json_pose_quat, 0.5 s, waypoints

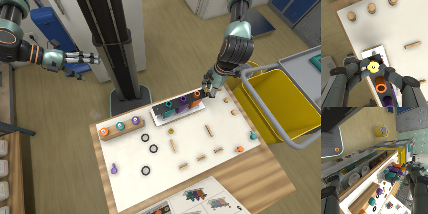R 188 -76 196, -3 76 -65, 1 65 76, 126, tips 0 -75 146, 12 74 147, -12 74 147. L 325 406 147, 0 0 -100, 99 -17 0, 16, tips 0 17 145, 12 -17 147, -12 -15 146. Base. Camera 590 126 692, -37 11 -92, 17 98 5
{"right": {"position": [0.188, -0.076, 0.196], "rotation": [0.017, 0.003, -0.909, -0.416], "gripper": 0.126, "thumb": [0.000, -0.075, 0.146], "index": [0.012, 0.074, 0.147], "middle": [-0.012, 0.074, 0.147]}, "left": {"position": [0.325, 0.406, 0.147], "rotation": [0.001, 0.763, 0.646, -0.001], "gripper": 0.016, "thumb": [0.000, 0.017, 0.145], "index": [0.012, -0.017, 0.147], "middle": [-0.012, -0.015, 0.146]}, "base": [0.000, 0.000, 0.000]}

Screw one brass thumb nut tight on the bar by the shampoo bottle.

{"left": {"rotation": [-0.003, 0.765, 0.644, 0.003], "gripper": 0.021, "thumb": [0.000, 0.020, 0.146], "index": [0.012, -0.021, 0.147], "middle": [-0.012, -0.018, 0.146]}}
